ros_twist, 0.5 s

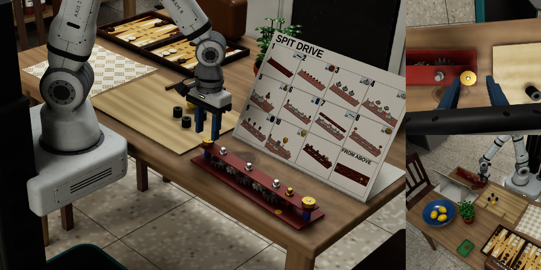R 287 -261 74, 0 0 -100, -2 100 0, 44. Base. Camera -783 -1266 920, 63 60 -50, 70 -71 3

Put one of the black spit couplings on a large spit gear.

twist: {linear: {x: 0.076, y: 0.165, z: -0.005}, angular: {x: 0.00, y: -0.01, z: 1.77}}
gripper: {position: 0.044}
cmd_vel: {linear: {x: 0.000, y: 0.000}, angular: {z: 0.000}}
